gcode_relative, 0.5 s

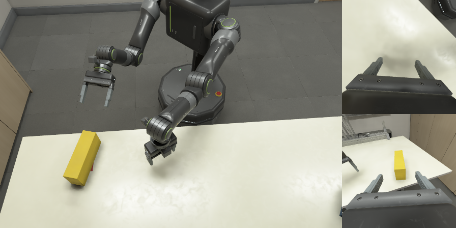R 758 39 900, 80 46 -38, 50 -87 0, 92. L 721 360 802, 0 0 -100, -96 26 0, 92. Camera 978 628 1666, -41 -35 -84, -65 76 0

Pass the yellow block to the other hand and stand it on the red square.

T1 G91 G1 X2.6 Y0.5 Z0.1
T2 G91 G1 X0.0 Y0.1 Z0.0
